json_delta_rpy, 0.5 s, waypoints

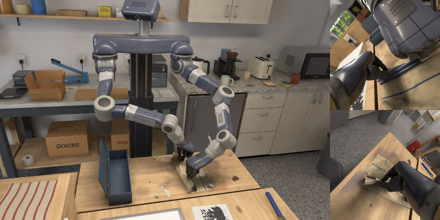R 436 148 46, 1 -14 -99, -7 99 -14, 0, tips 15 39 125, 18 53 126, 7 45 63, -10 43 56, -22 41 51. L 558 153 45, 1 -14 -99, -6 99 -14, 0, tips 15 -41 126, 17 -54 126, 6 -45 63, -10 -43 56, -22 -42 51. Base. Camera 1336 -169 777, -87 21 -44, 21 98 5

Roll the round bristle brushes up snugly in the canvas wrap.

{"right": {"position": {"x": 0.0, "y": 0.2, "z": 0.0}, "thumb": {"thumb_x": 1.6, "thumb_y": 15.8, "thumb_z": -4.9}, "index": {"index_x": 0.7, "index_y": -13.9, "index_z": -4.9}, "middle": {"middle_x": 0.0, "middle_y": 0.0, "middle_z": -0.1}, "ring": {"ring_x": -0.1, "ring_y": 0.3, "ring_z": -0.2}, "little": {"little_x": 0.4, "little_y": 0.0, "little_z": 0.0}}, "left": {"position": {"x": 0.0, "y": 0.1, "z": 0.0}, "thumb": {"thumb_x": 0.8, "thumb_y": -16.4, "thumb_z": -5.4}, "index": {"index_x": 2.4, "index_y": 16.4, "index_z": -6.0}, "middle": {"middle_x": 0.0, "middle_y": 0.0, "middle_z": -0.1}, "ring": {"ring_x": -0.2, "ring_y": -0.3, "ring_z": -0.1}, "little": {"little_x": 0.4, "little_y": 0.0, "little_z": 0.0}}, "base": {"forward": 0.0, "left": 0.2, "turn_left": 0.0}}
